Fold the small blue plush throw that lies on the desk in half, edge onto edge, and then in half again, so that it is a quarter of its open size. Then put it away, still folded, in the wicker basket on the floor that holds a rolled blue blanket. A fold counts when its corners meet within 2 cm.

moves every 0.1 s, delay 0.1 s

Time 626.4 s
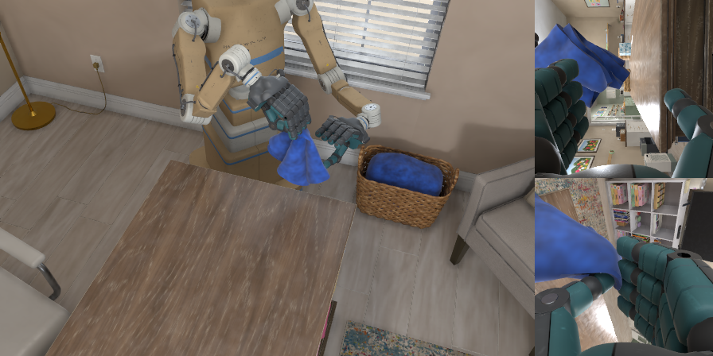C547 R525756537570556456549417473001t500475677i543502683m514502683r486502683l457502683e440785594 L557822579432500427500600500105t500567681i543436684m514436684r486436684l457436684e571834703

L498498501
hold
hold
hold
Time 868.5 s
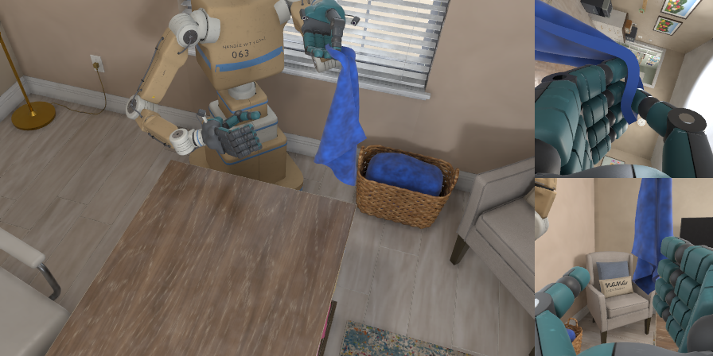C547 R489792576595468494493500400087t500442680i543554683m514554683r486554683l457554683e377827645 L547701553511517402528405486000t500517681i543494683m514494683r486494683l457494683e555765646

hold
hold
hold
hold
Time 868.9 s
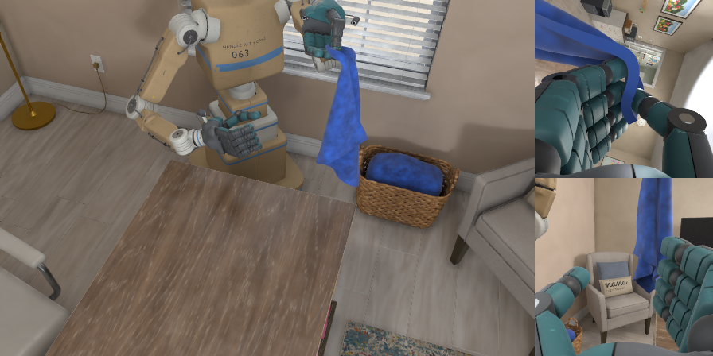C547 R489792576595468494493500400087t500442680i543554683m514554683r486554683l457554683e377827645 L547701553511517402528405486000t500517681i543494683m514494683r486494683l457494683e555765646

hold
hold
hold
hold
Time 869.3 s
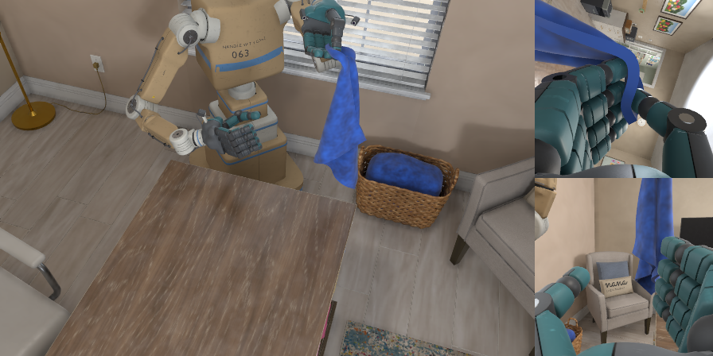C547 R489792576595468494493500400087t500442680i543554683m514554683r486554683l457554683e377827645 L547701553511517402528405486000t500517681i543494683m514494683r486494683l457494683e555765646

hold
hold
hold
hold
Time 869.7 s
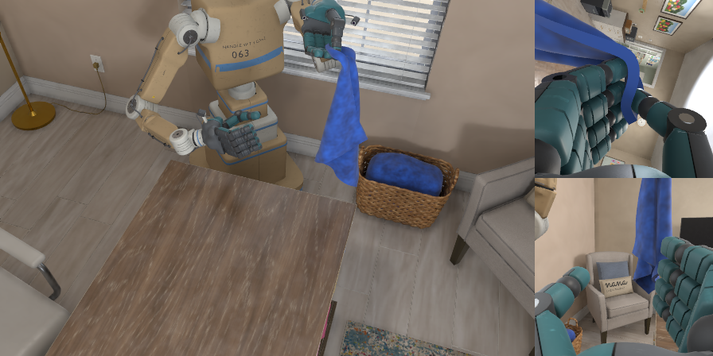C547 R489792576595468494493500400087t500442680i543554683m514554683r486554683l457554683e377827645 L547701553511517402528405486000t500517681i543494683m514494683r486494683l457494683e555765646

hold
hold
hold
hold
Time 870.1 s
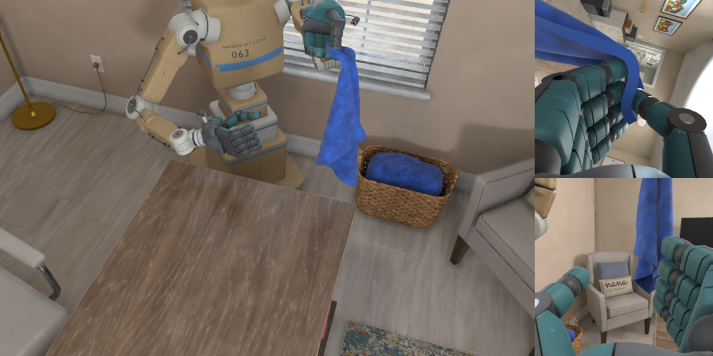C547 R489792576595468494493500400087t500442680i543554683m514554683r486554683l457554683e377827645 L547701553511517402528405486000t500517681i543494683m514494683r486494683l457494683e555765646

hold
hold
hold
hold
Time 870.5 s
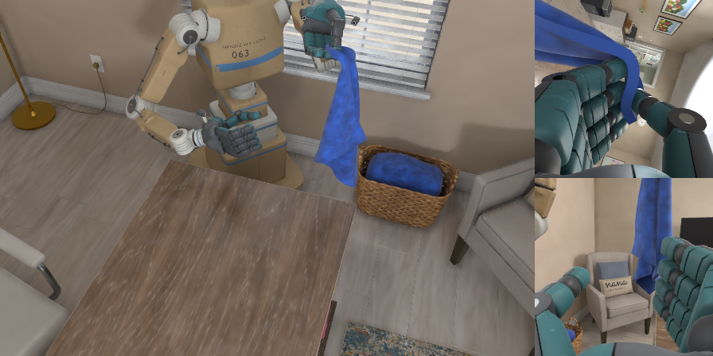C547 R489792576595468494493500400087t500442680i543554683m514554683r486554683l457554683e377827645 L547701553511517402528405486000t500517681i543494683m514494683r486494683l457494683e555765646

hold
hold
hold
hold
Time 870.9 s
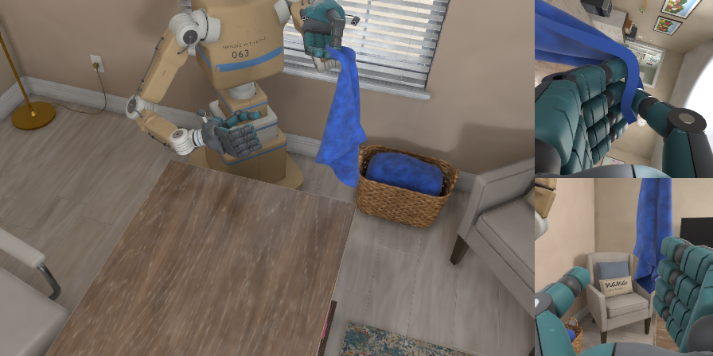C547 R489792576595468494493500400087t500442680i543554683m514554683r486554683l457554683e377827645 L547701553511517402528405486000t500517681i543494683m514494683r486494683l457494683e555765646

hold
hold
hold
hold
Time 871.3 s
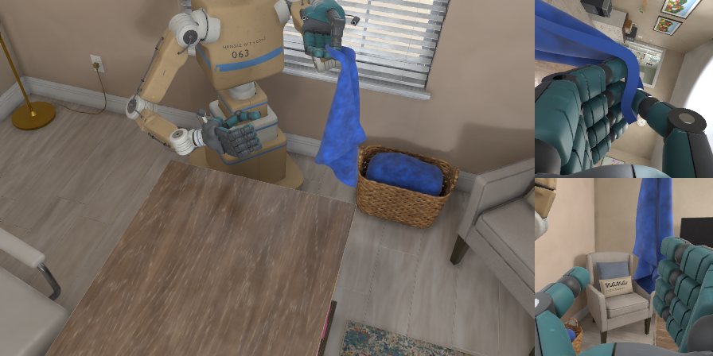C547 R489792576595468494493500400087t500442680i543554683m514554683r486554683l457554683e377827645 L547701553511517402528405486000t500517681i543494683m514494683r486494683l457494683e555765646

hold
hold
R499498500499500501500 L500498502500503504500
R497498498499499502500 L499498503500507508500
R497498496500498502500 L500498503500510511500
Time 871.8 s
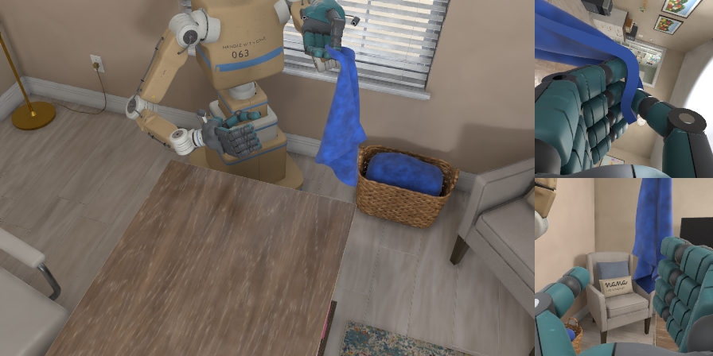C547 R489792575595469494494499400087t500442680i543554683m514554683r486554683l457554683e377826644 L547701553508518402531406485000t500517681i543494683m514494683r486494683l457494683e558764647

R497497494500498502500 L500499503501512513500
R496498494500498502500 L499499503501513514500
R495498494500498502500 L499498503501513514500
R495498495500498503500 L499498503500513513500
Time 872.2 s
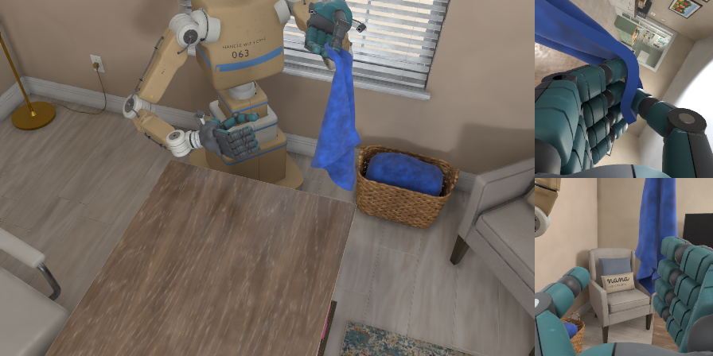C547 R487792572596472497497500400087t500442680i543554683m514554683r486554683l457554683e375823640 L545701554487519403546414477000t500517681i543494683m514494683r486494684l457494683e568763650

R496497495500498503500 L499498504500513513500
R496498495500498502500 L499499504501512514500
R496498494500498502500 L498499503501512514500
R496498494500497502500 L498500503500513514500
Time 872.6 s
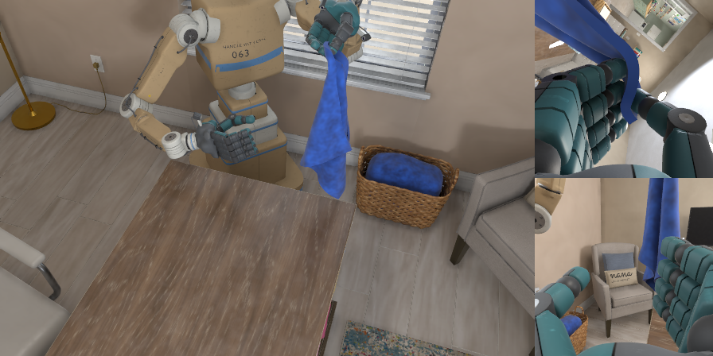C547 R485792569597476500500500400087t500442680i543554683m514554683r486554683l457554683e374820636 L544701554466516407557425466000t500517681i543494684m514494684r486494684l457494684e575763654

R496498493499497502500 L498499503500513513500
R497498492499497502500 L498498505502514512500
R497498492500497502500 L496498506503516510500
R496500491500497502500 L495498507503516508500
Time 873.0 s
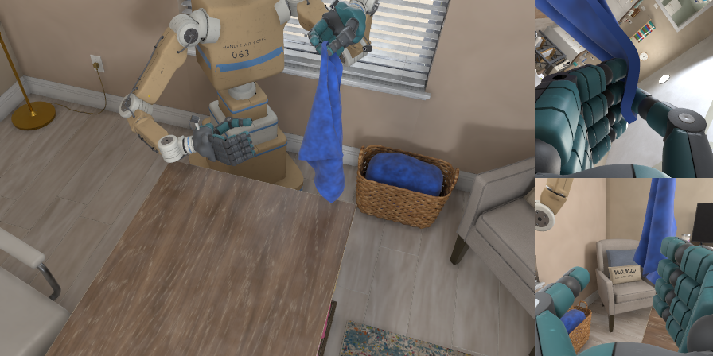C547 R484792566598479505505499400087t500442680i543554683m514554683r486554683l457554683e376817632 L542701555445510417562438452000t500517681i543494684m514494684r486494684l457494684e580763656

R496500489500497502500 L493498508503516507500
R496500488500497502500 L493498508504517506500
R497500489499497502500 L493499508504517506500
R497500489499497502500 L493498508504516506500
